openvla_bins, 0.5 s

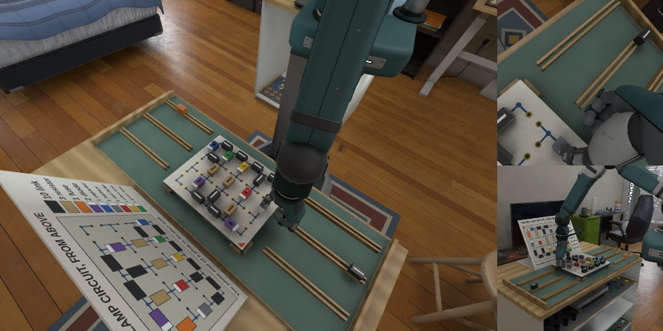R 48 94 566, -52 13 84, 60 76 25, 21, tips 15 38 124, 22 73 99, 5 76 104. Base. Camera 599, 5 -56 -83

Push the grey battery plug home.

129 132 133 128 128 128 58 128 127 128 128 128 128 128 128 128 128 128 128
